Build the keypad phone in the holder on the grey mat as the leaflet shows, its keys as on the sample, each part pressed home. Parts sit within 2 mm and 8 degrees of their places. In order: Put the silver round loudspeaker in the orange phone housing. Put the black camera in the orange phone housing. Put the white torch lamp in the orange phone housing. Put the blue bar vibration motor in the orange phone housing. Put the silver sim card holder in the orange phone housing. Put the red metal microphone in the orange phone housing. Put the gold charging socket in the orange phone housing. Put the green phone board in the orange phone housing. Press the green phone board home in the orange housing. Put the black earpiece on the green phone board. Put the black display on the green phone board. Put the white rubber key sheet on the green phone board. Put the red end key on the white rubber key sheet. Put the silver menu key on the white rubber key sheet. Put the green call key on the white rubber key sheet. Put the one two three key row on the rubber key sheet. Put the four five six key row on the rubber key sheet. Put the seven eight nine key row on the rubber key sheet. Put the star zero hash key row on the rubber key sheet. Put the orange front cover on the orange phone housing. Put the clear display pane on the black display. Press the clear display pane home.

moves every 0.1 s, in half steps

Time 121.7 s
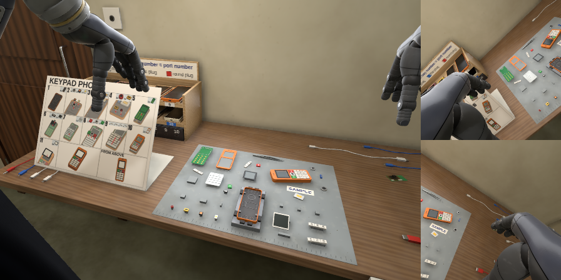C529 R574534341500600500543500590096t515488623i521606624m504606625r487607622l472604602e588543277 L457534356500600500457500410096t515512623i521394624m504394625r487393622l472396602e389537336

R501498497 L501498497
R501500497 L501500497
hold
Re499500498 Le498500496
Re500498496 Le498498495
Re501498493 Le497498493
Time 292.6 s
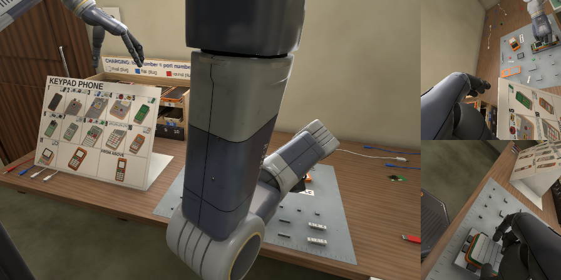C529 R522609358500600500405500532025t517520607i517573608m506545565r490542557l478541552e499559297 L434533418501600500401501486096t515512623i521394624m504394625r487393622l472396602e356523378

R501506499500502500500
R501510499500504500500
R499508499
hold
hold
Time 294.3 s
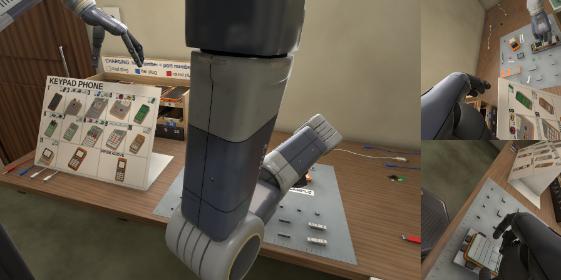C529 R523606358503600499406503533037t516512613i515584617m506544572r490539562l479539556e499559297 L434533418501600500401501486096t515512623i521394624m504394625r487393622l472396602e356523378

R547482480t498483511i500514508r500501504
R548494482t503489505
R536500487500500500500t502497501l500500501
R522500491t501499500
Rt498499500
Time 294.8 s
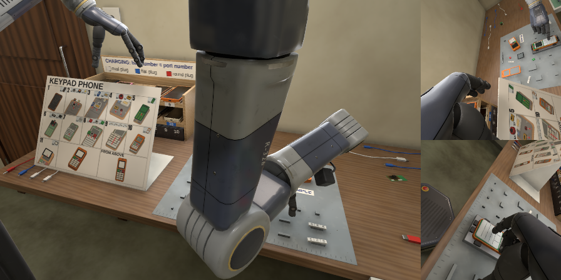C529 R533603354504600498406505533060t516496625i515599625m506544574r490540566l478539559e501559301 L434533418501600500401501486096t515512623i521394624m504394625r487393622l472396602e356523378

hold
hold
hold
R507506517
R512512535
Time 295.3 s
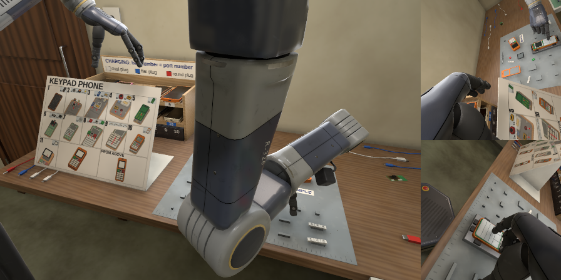C529 R534604355505600498406505533061t515495624i515598625m506544574r490540566l478539559e502559302 L434533417501600500401501486096t515512623i521394624m504394625r487393622l472396602e356523378

R510510526
R504506507
hold
R499502496
hold
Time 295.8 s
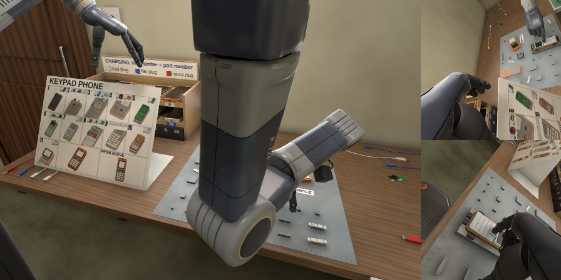C529 R535606359505600498406505533061t515495624i515598625m506544574r490540566l478539559e504559305 L434533418501600500401501486096t515512623i521394624m504394625r487393622l472396602e356523378

hold
hold
hold
R499500499
hold
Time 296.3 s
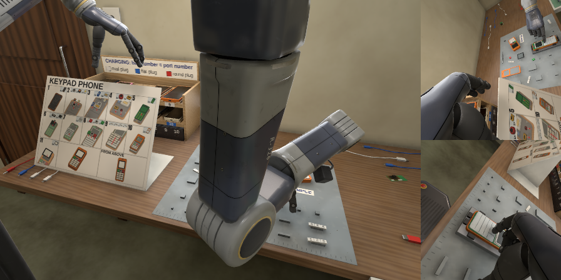C529 R535606359505600498406505533061t515495624i515598625m506544574r490540566l478539559e504559305 L434533418501600500401501486096t515512623i521394624m504394625r487393622l472396602e356523378

R499498499
R500496497
R499494493
R494490476
R491488463
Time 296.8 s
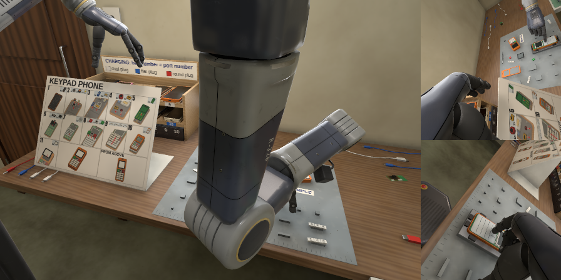C529 R534605357505600498406505533061t515495624i515598625m506544574r490540566l478539559e503559303 L434533418501600500401501486096t515512623i521394624m504394625r487393622l472396602e356523378

R493492471
hold
hold
R501500499
R501500499
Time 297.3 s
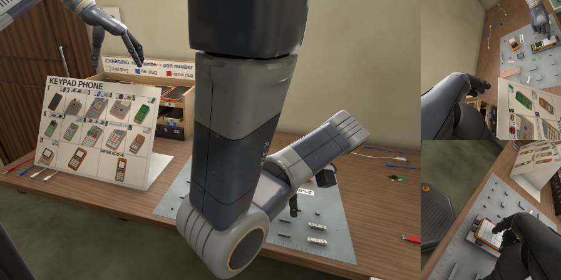C529 R534604354505600498406505533061t515495624i515598625m506544574r490540566l478539559e501559301 L434533418501600500401501486096t515512623i521394624m504394625r487393622l472396602e356523378

R501506499
R501512501
R501514501
R501514499
hold
